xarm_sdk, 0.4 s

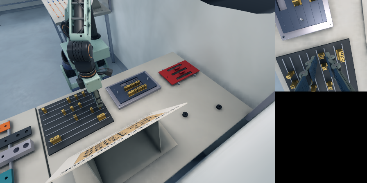R 467 -74 59, 0 0 -100, 100 0 0, 28. Base. Camera 920 -140 618, -54 36 -76, 54 84 1
arm.set_servo_cartesian([467.0, -73.7, 59.3, 179.7, 0.0, 90.1])
arm.set_gripper_position(170)
base.move(0.0, 0.0, 0.0)

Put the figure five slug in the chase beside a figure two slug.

arm.set_servo_cartesian([467.9, -70.6, 46.6, 179.6, 0.1, 90.0])
